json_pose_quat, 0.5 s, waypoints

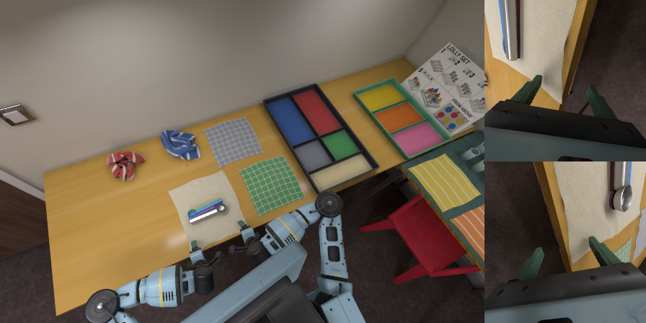R 456 -109 812, 59 0 -81, 81 0 59, 88. L 455 106 813, 59 0 -81, -81 0 -59, 86. Base. Camera 262 34 1943, 41 -22 -89, -40 -92 4
{"right": {"position": [0.456, -0.109, 0.812], "rotation": [0.218, 0.671, 0.674, 0.219], "gripper": 0.088}, "left": {"position": [0.455, 0.106, 0.813], "rotation": [0.219, -0.673, 0.672, -0.217], "gripper": 0.086}, "base": [0.000, 0.000, 0.000]}

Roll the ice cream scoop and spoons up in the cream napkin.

{"right": {"position": [0.477, -0.108, 0.811], "gripper": 0.082}, "left": {"position": [0.474, 0.106, 0.812], "rotation": [0.218, -0.673, 0.672, -0.218], "gripper": 0.081}}
